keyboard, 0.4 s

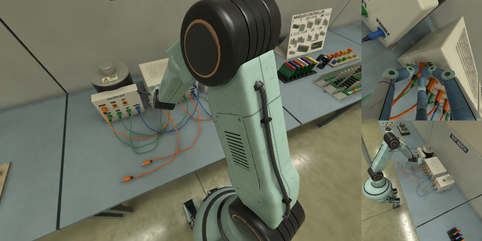R -128 542 544, -27 63 73, 70 -38 60, 9, tips 0 -15 146, 6 3 142, -13 7 145. Base. Head -22 55. Camera 669, 0 82 57, 100 0 0

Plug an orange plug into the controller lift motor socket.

> d5 s12 z21 thumb 0 -8 1 index 10 6 4 middle -7 5 1
